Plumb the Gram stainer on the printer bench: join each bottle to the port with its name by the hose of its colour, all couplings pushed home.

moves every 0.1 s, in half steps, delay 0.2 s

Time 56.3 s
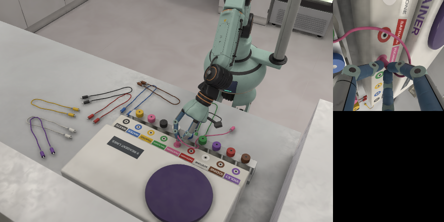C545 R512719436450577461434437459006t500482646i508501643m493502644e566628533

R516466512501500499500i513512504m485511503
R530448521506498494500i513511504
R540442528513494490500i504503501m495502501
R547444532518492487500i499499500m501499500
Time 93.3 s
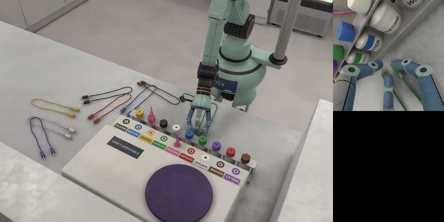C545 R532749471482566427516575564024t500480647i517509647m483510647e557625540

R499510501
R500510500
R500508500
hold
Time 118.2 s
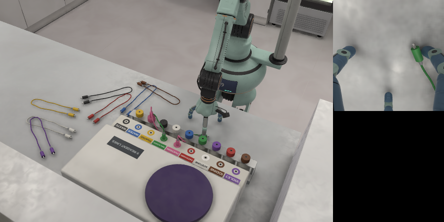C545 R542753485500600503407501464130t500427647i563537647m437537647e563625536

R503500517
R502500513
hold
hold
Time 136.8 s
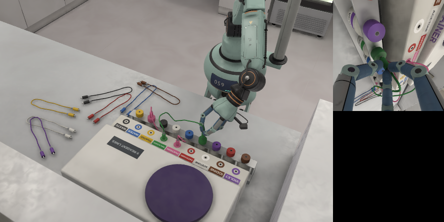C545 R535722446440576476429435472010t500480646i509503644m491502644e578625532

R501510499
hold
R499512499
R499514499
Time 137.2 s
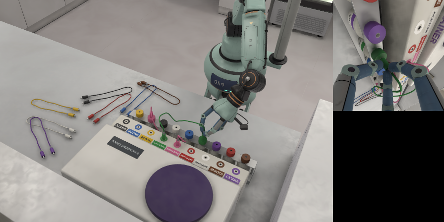C545 R536723446440576476429435473010t500480646i509504644m492503644e578625532

R499514499
R499516499
R497516500
R499514501
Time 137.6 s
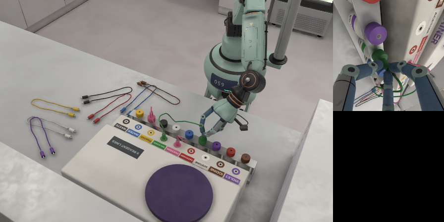C545 R536724446439576476429435473010t500480646i510504644m492504644e578626531

R500514500i490496495m509497495
R499516499m509496495
R499514499m509495495
Ri491494495
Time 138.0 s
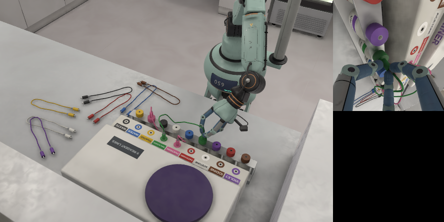C545 R536725446439576476429435473011t500480646i510506644m492505644e578626531

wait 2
R499506499
R499500499
R497496497501500499500
R499492499
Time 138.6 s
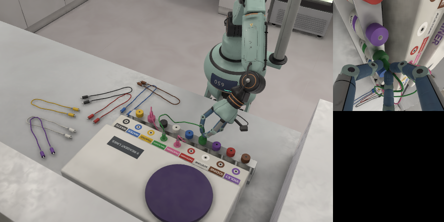C545 R536725446439576476429435473011t500480646i510505644m492505644e579626531

R500492500i491497496
R500492500i492498496m509498496
Rm508499496
hold
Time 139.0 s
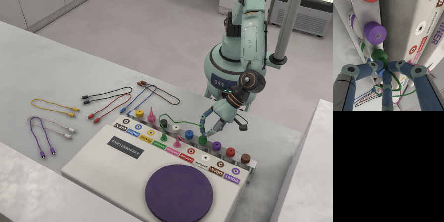C545 R535724446440576476429435472010t500480646i510502644m492501643e578626532

Ri493499497m508499497
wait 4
R503498500
hold
hold
R501498501
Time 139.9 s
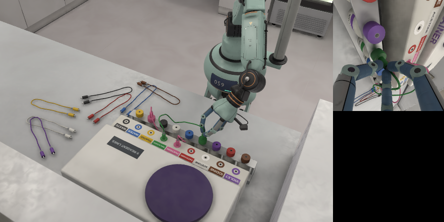C545 R535723446440576476429435472009t500480646i510501644m492500644e578625532

hold
R504496501i509509503m490510503
R513482504499498499500i511511503m488512503
R521466510496498496500i512512503m487513503
R524450512494502486500i504505501m494505501
R524442512493506476500i499500500m499500500
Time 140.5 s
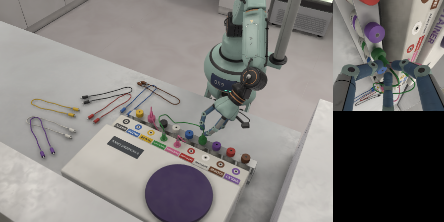C545 R538720446441577475429436472022t500480646i517508646m484509646e579624533

R519446512491510472500m502498500
R511454511491512469500
R502464513492512468500m502499500
R490472521492512468500
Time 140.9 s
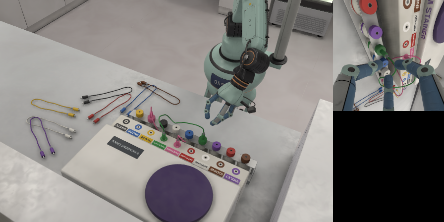C545 R543709449453584473417448480026t500480647i518510646m481511647e579617542

R483478531492514468500
R477482539494516469500
R470488543494518472500
R465492547493520473500
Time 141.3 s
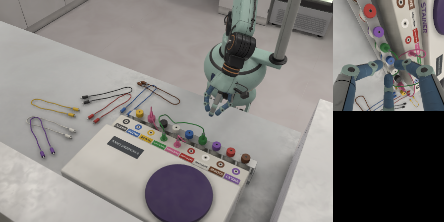C545 R541703454472592471405468492024t500480647i517510646m483510647e576613550

R461496551491522475500
R460498553493522476500
R456500554493524479500
R456504554491526480500
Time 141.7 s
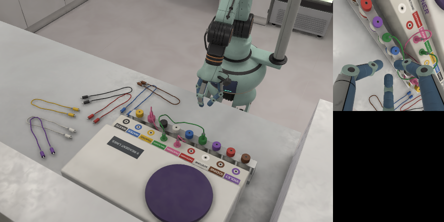C545 R533701465486594468401488508024t500480647i517510646m483510647e573610558

R456504554491528480500
R455504552491528480500
R455506549491528483500
R455508546490528485500
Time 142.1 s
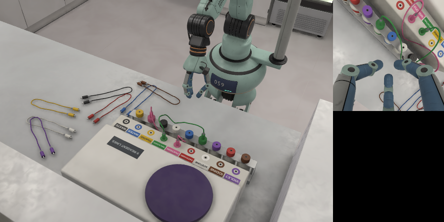C545 R524702477494593464404505528024t500480647i517510646m483510647e571608565

R458508543488528486500
R460510542488528486500
R458510540488528486500
R455510537488530486500
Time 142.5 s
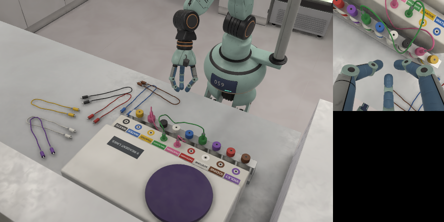C545 R514703487496590457414519547024t500480647i517510646m483510647e570607569

R455512535490530487500
R457516533489530489500
R457518530489530489500
R455516529489530489500
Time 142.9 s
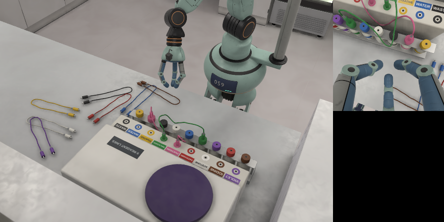C545 R505706494495586450429532562024t500480647i517510646m483510647e567607571

R454516528487528490500
R451518528487530490500
R448520525487530490500
R448522522487530490500
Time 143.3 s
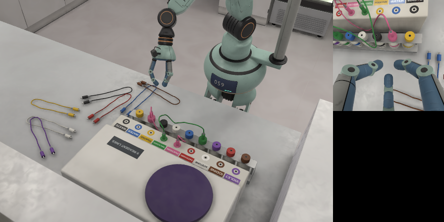C545 R494709501491582443448544573024t500480647i517510646m483510647e563608572

R449522518486530492500
R451522516486530492500
R454524516486530492500
R455526515484530490500
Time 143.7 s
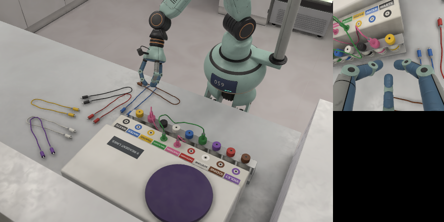C545 R483714505483576438469556577024t500480647i517510646m483510647e556611571

R456530513486530489500
R458530509487530490500
R463530506486530492500
R466534503486530492500
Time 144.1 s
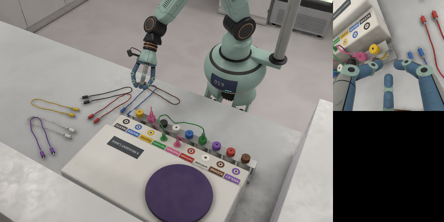C545 R472720508475571435491566575024t500480647i517510646m483510647e548614570

R472536498486528489500
R476540490486528489500
R480550483487530487500
R484560479490530487500
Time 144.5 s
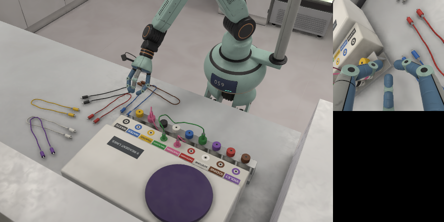C545 R465727508466567434513573567024t500480647i517510646m483510647e541619568

R486568480493524487500
R488572486496518490500
R493558493498510493500
R497536497501504496500
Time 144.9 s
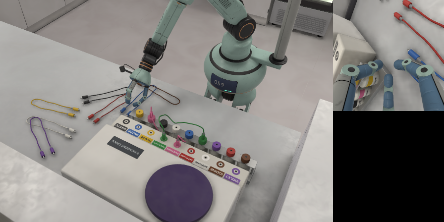C545 R461741504460566437532575557024t500480647i517510646m483510647e533626562

R500516500
hold
hold
hold
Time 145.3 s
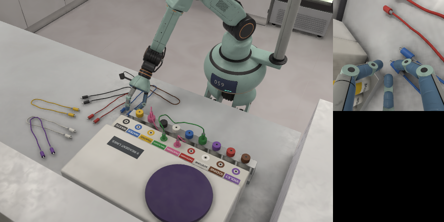C545 R461748504459567438536574556024t500480647i517510646m483510647e528632559

R499500501
R499502501
R499506501497500500500
R497508500
R497510503
R499512501
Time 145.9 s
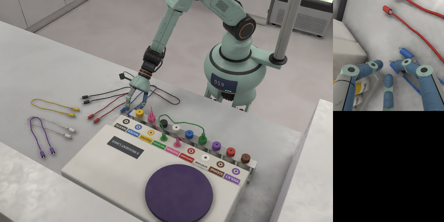C545 R460749504459567438536575556024t500480647i517510646m483510647e528633559

R500512500
R501510499
R500508500
R500506500
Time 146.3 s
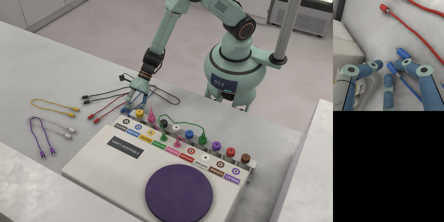C545 R460751504459566437536575556024t500480647i517510646m483510647e526634558

R500504500
hold
hold
hold
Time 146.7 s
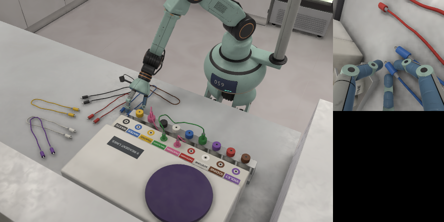C545 R460752504459566437536575556024t500480647i517510646m483510647e526635558

hold
hold
R499502499
Rm499501500
hold
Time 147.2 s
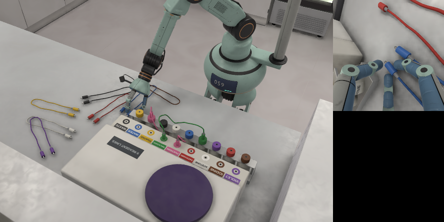C545 R460753504459566437536575556024t500480647i517510646m483510647e526635558

Rm499501500
R500502500499498501500
Ri494497501m506497501
R499500501500500500500
hold
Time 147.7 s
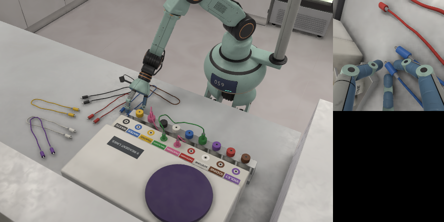C545 R460753504459566437535575555023t500480647i517509646m483509646e525635558

R499500499
Ri497499499
hold
hold
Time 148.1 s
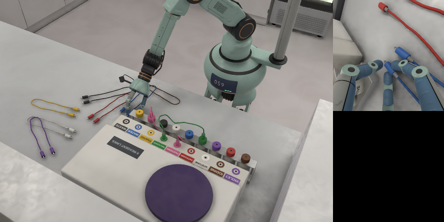C545 R460753504459566437536575556018t500480647i513507648m487507648e525636558

Rm503500499
hold
hold
hold
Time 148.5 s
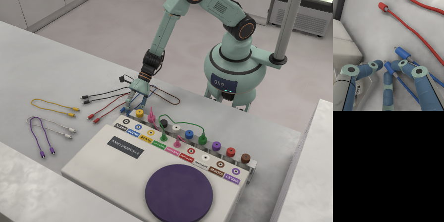C545 R460753504459566437536575556017t500480646i513507648m487507648e525636558

Rt500507500i487494493m513494493
hold
Ri488495494
Ri489498495m511498495
Ri489499496
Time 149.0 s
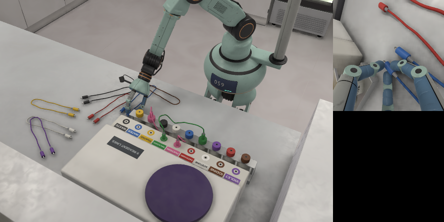C545 R460753504459566437536575556011t500485647i512504647m488504647e525636558

hold
hold
hold
hold
